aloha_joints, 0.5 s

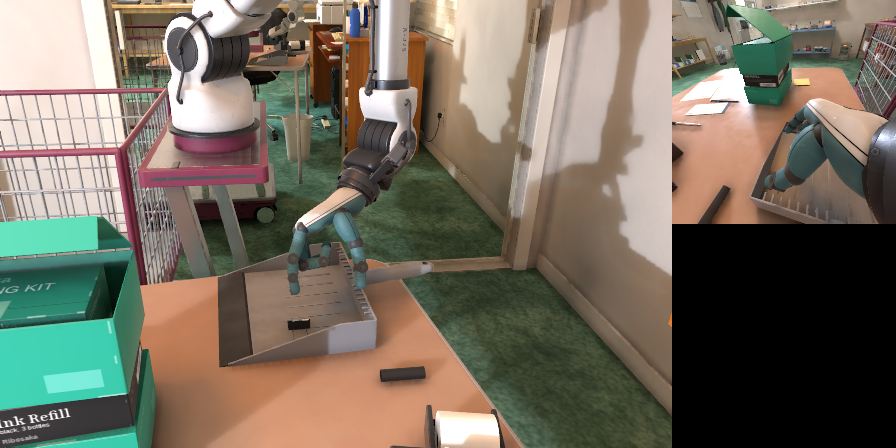R joints 41 46 -4 131 -83 48 -133, 445 -519 777, 3 -60 -80, -100 -6 1, 51, tips 15 2 124, 15 92 125, 6 43 72, -10 41 64. Camera 373 -1180 1171, 11 90 -42, 99 -12 0
[0.708, 0.801, -0.076, 2.289, -1.441, 0.836, -2.322, 0.53, 0.015, 0.002, 0.124, 0.015, 0.092, 0.125, 0.006, 0.043, 0.072, -0.010, 0.041, 0.064]

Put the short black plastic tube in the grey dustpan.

[0.840, 0.808, 0.042, 1.957, -1.127, 0.916, -2.924, 0.53, 0.015, 0.001, 0.124, 0.015, 0.092, 0.126, 0.006, 0.044, 0.074, -0.010, 0.040, 0.066]
